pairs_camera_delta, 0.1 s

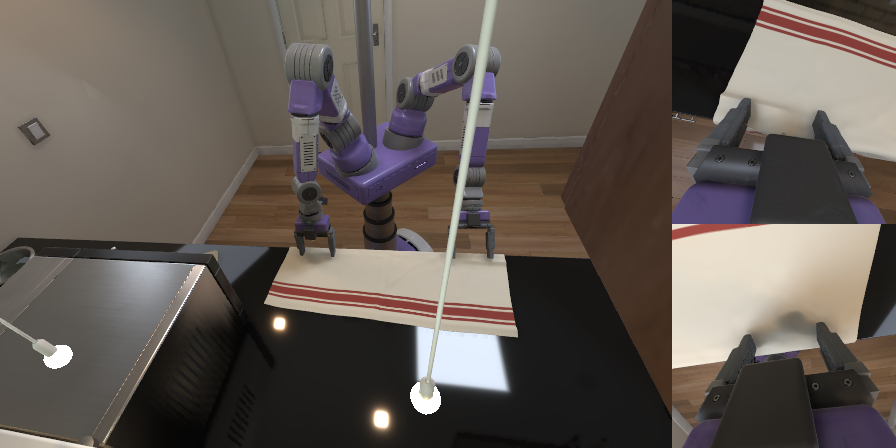R -58 84 1012, 10 81 57, -98 -2 20, 88. L 385 86 920, 1 100 -5, -99 2 17, 90. Camera 754, -13 -72 -68

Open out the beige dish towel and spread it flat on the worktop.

R: position x=+0 y=+1 z=+2 rotation rx=+0.2 ry=+0.0 rz=+0.0 | L: position x=+0 y=+1 z=+2 rotation rx=+0.4 ry=+0.1 rz=-0.1
